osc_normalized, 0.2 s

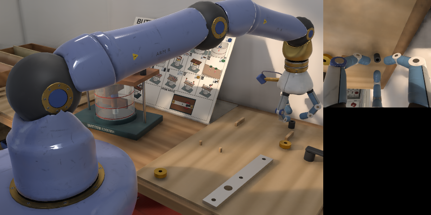R 724 -171 42, 12 -3 -99, 96 -25 12, 34, tips 0 -25 133, 22 12 133, -21 12 132. Base. Camera -228 -477 475, 71 59 -39, 64 -77 -1

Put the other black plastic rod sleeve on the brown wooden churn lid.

[0.014, 0.003, -0.041, 0.000, 0.000, 0.000, 0.53, 0.000, 0.007, 0.000, -0.007, 0.000, 0.000, 0.000, 0.000, 0.000, 0.000, 0.000, 0.000]
